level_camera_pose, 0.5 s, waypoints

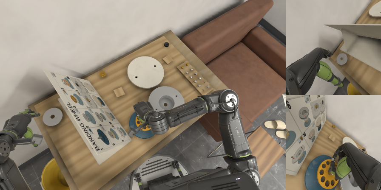R 44 804 245, 0 100 1, -46 -1 89, 3, tips 18 33 106, 18 58 108, 6 45 63, -10 42 56, -22 41 51. L -362 685 147, 1 100 0, 22 0 -98, 96, tips 15 12 123, 21 -106 124, 4 -106 125, -13 -107 122, -28 -104 102. Base. Camera 904, 7 91 41, 100 -8 0
R511701311500600501454499589003t500500500i500500500m500500500r500500500l500500500 L410671287501600500522500402096t500500500i500500500m500500500r500500500l500500500 B500500500

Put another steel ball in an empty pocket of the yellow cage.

R511706311499600501454499589000t501511495i503487492
